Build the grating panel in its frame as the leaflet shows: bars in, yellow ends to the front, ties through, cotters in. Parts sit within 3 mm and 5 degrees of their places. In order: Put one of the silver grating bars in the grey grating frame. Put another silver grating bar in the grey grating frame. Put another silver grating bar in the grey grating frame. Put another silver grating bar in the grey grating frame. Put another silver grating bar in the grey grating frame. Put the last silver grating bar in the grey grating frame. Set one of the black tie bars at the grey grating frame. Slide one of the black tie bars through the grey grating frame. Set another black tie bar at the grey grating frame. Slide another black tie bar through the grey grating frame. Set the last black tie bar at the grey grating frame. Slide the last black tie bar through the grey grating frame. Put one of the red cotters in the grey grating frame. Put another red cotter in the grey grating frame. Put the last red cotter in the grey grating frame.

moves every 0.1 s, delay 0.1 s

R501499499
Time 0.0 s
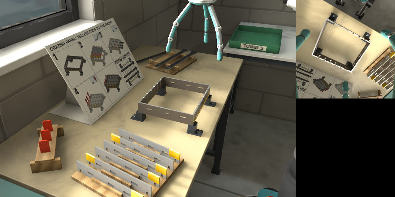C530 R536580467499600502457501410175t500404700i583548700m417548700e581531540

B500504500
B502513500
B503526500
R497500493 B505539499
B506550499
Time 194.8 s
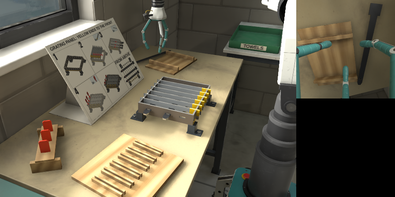C530 R510622590502600500465501594080t500453700i540523700m460523699e594547601

R482503525501478501500t500498500i502501500m498501500
R484502523500481501500t500493500i506504500m493504500
R485502520500483500500t500498500i502501500m497501500
R489501515501487500500t500493500i506504500m494504500
R492500510501491500500t500490500i510505500m491505500
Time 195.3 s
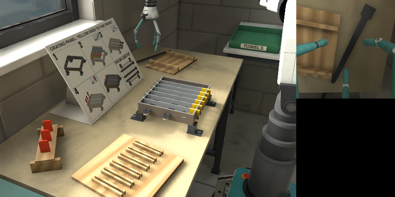C530 R501624601502600500438501579093t500447700i546527700m454527699e588548598

R496499505501495501500t500488500i511506500m489506500
hold
Rm497502500
hold
hold
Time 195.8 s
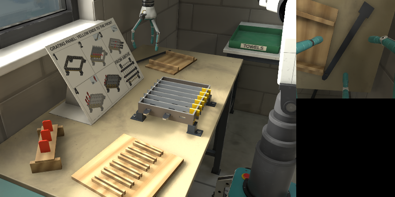C530 R499624604502600501434500575119t500434700i557533700m443533700e588548597

Rt500498500i502501500m498501500
Rt500491501i508505501m492504501
Rt500480501i517510501m483510501
Rt500478500i521512500m479512500
Rt500482499i516509499m484510499
Ri508505499
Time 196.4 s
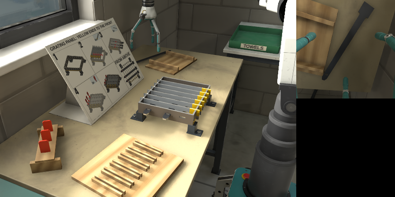C530 R499624604501600501434500575161t500413701i575543701m424544701e588548597

hold
Rt500499500
hold
R501499499t500501501i498499501m502499501
R501501499t500508502i491494503m509494503
R501502499t500502500i499499500m501499500
R501504499t500502499i499499499m501499499
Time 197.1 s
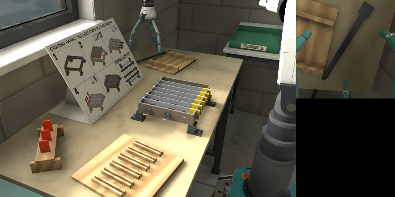C530 R499625604501600501434500575168t500409701i578545701m422545702e588548598

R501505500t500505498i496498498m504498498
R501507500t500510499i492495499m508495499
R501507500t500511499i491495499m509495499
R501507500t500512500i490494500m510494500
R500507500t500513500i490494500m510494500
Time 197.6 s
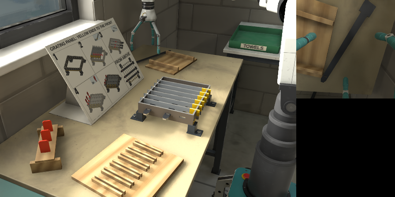C530 R499628604501600501434500575143t500422699i568539699m432539699e588550598

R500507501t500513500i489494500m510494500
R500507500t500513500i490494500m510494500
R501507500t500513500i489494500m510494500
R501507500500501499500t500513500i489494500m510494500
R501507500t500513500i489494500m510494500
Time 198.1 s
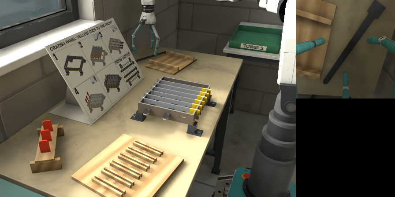C530 R499632605502600501434500575105t500443699i552530699m448530699e587551597

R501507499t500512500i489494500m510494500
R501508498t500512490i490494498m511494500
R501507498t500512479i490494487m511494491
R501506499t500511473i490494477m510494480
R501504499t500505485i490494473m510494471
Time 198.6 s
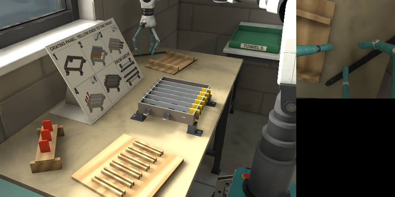C530 R500636605503600501434501575057t500467677i530518685m469518689e587554597

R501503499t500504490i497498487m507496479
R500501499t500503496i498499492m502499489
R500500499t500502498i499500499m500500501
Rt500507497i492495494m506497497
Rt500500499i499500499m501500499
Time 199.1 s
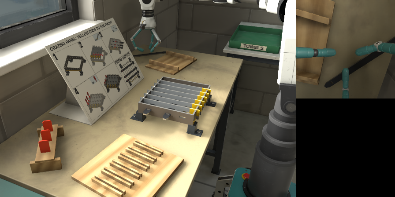C530 R499637605503600501434501575045t500472668i525514669m475514669e587554597

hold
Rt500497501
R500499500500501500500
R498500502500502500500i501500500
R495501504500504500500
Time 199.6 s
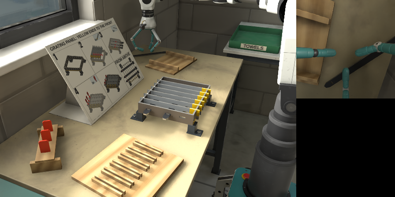C530 R499637606503600501435501576043t500472667i524514668m476514667e587554597

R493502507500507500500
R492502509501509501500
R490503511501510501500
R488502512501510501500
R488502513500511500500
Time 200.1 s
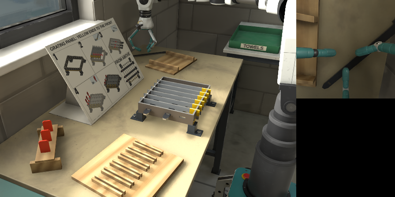C530 R496639610502600501444501583044t500472667i525514668m476514667e583555594

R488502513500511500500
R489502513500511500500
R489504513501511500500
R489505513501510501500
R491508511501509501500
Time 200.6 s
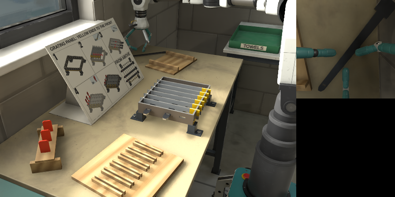C530 R490641616503600499459502591044t500472667i525514668m476514667e574557587

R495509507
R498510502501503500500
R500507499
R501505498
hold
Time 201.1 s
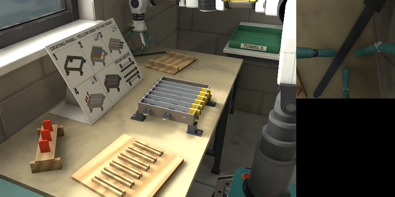C530 R488645618502600500465501594044t500472667i525514668m476514667e568560581

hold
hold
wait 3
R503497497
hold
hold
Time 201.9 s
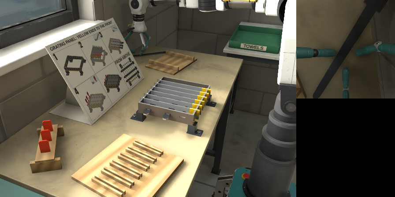C530 R488646618502600500465501594044t500472667i525514668m476514667e568561581

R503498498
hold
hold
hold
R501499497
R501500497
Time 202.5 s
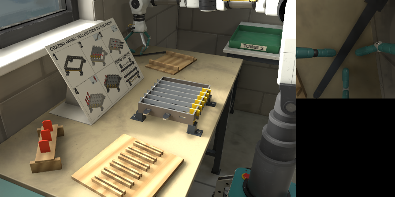C530 R489646618502600500465501594044t500472667i525514668m476514667e569560582

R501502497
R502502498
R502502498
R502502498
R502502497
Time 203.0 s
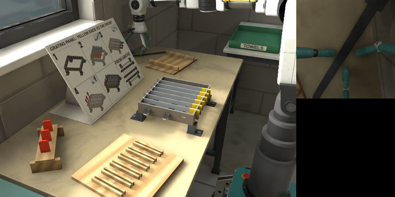C530 R488647618502600500465501594044t500472667i525514668m476514667e568561581

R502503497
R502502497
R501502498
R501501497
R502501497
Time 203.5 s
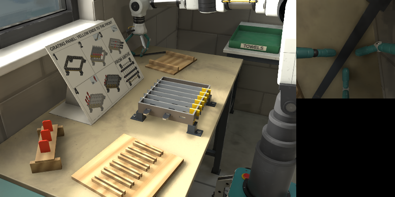C530 R488649618502600500465501594044t500472667i525514668m476514667e568562581

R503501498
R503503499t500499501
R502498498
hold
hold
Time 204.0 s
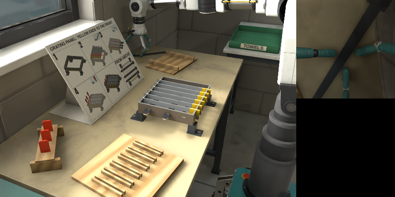C530 R488649618502600500465501594043t500473667i525514667m476514667e568562580

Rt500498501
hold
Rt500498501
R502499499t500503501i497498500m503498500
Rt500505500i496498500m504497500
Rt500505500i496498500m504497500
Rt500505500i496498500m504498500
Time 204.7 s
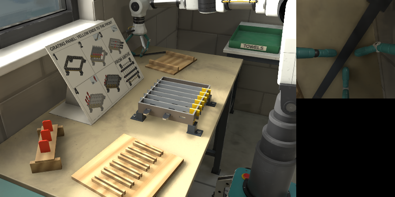C530 R488649618502600500465501594038t500475668i522513667m478513667e568562580

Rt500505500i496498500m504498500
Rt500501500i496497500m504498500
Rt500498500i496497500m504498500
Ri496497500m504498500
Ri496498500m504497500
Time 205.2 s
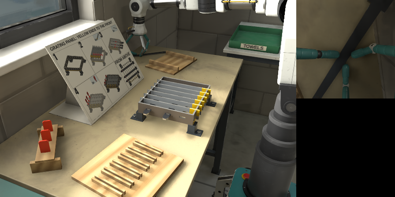C530 R488649618502600500465501594026t500479667i516509667m484509667e568562580

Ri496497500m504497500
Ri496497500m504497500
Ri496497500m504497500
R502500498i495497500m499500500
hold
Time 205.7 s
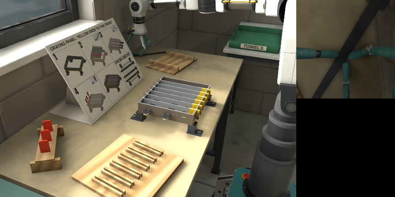C530 R488649618502600500465501594019t500477667i511507668m490507668e568562580

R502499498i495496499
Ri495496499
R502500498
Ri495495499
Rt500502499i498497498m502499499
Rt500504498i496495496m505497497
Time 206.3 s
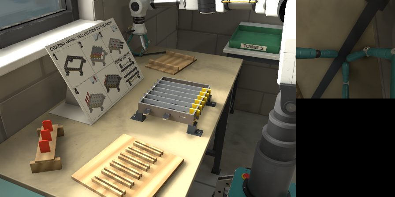C530 R488649618502600500465501594017t500476667i505505669m488507668e568562580

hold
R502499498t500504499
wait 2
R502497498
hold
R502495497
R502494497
